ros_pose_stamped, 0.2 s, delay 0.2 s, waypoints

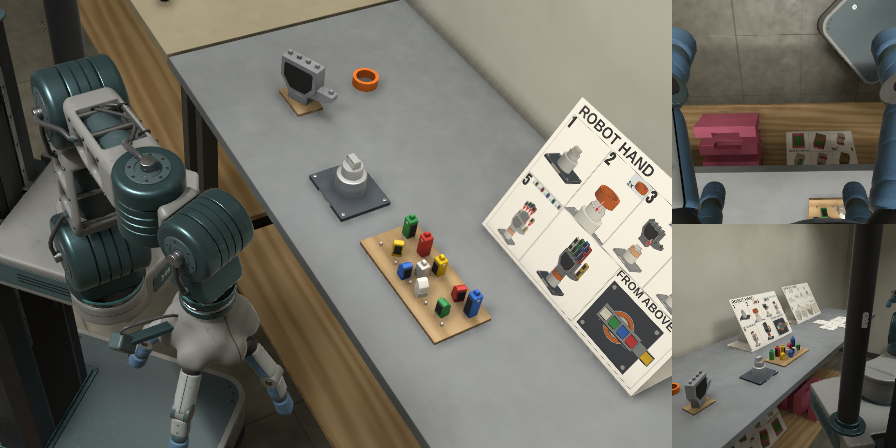R 386 -321 1144, 0 0 -100, 0 100 0, 160, tips 0 -93 158, 93 0 158, 0 93 158, -93 0 158. Base. Camera 618 -843 2044, -13 67 -73, 95 29 9
pose: {position: {x: 0.3859, y: -0.3214, z: 1.1438}, orientation: {x: 0.000, y: -1.000, z: 0.000, w: 0.001}}
gripper: {position: 0.1604}
thumb: {thumb_x: 0.0000, thumb_y: -0.0933, thumb_z: 0.1576}
index: {index_x: 0.0931, index_y: 0.0000, index_z: 0.1576}
middle: {middle_x: 0.0000, middle_y: 0.0931, middle_z: 0.1576}
ring: {ring_x: -0.0931, ring_y: 0.0000, ring_z: 0.1576}
base: {forward: 0.0000, left: 0.0000, turn_left: 0.000}

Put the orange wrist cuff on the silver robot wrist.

pose: {position: {x: 0.3848, y: -0.3201, z: 1.1447}, orientation: {x: 0.000, y: -1.000, z: 0.000, w: 0.000}}
base: {forward: 0.0039, left: 0.0000, turn_left: 0.039}
